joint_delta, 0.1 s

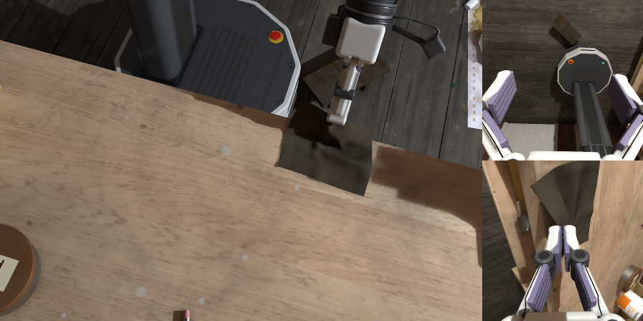R joints 104 20 114 -118 -46 102, 406 -475 923, 0 -61 -79, 0 -79 61, 2. L joints 130 0 64 0 -65 0, 680 248 1250, 0 0 -100, 0 -100 0, 96. Torso joints 842. Camera 392 -875 1558, -13 41 -90, 95 30 0

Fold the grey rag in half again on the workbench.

R554597511462566428498
